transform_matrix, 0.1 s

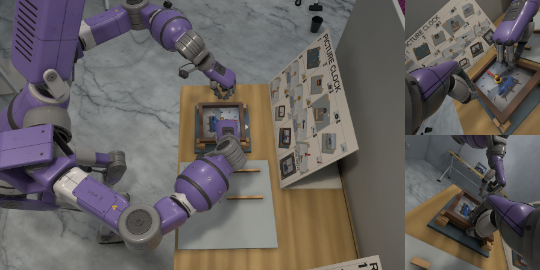R 568 -109 56, 4 21 -98, 18 96 21, 9, tips 15 35 125, 24 58 125, 7 59 125, -10 43 56. L 596 32 93, 0 0 -100, -90 44 0, 0, tips 15 -39 124, 16 -55 125, 6 -44 73, -10 -40 66. Base. Camera 441 -651 1043, 6 50 -86, 98 -18 -4
right matrix: -0.982 0.184 0.036 0.568 0.188 0.959 0.211 -0.109 0.005 0.214 -0.977 0.056; gripper: 0.009; thumb: 0.015 0.035 0.125; index: 0.024 0.058 0.125; middle: 0.007 0.059 0.125; ring: -0.010 0.043 0.056
left matrix: -0.443 -0.897 -0.001 0.596 -0.897 0.443 -0.001 0.032 0.001 0.000 -1.000 0.093; gripper: 0.000; thumb: 0.015 -0.039 0.124; index: 0.016 -0.055 0.125; middle: 0.006 -0.044 0.073; ring: -0.010 -0.040 0.066
base: 0.000 0.000 0.000

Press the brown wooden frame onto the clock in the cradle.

right matrix: -0.982 0.184 0.036 0.568 0.188 0.959 0.212 -0.109 0.004 0.215 -0.977 0.056; gripper: 0.000; thumb: 0.016 0.046 0.121; index: 0.023 0.053 0.123; middle: 0.005 0.053 0.122
left matrix: -0.427 -0.904 -0.001 0.595 -0.904 0.427 -0.001 0.030 0.001 0.000 -1.000 0.083; thumb: 0.015 -0.036 0.125; index: 0.016 -0.057 0.126; middle: 0.006 -0.044 0.074; ring: -0.010 -0.040 0.067
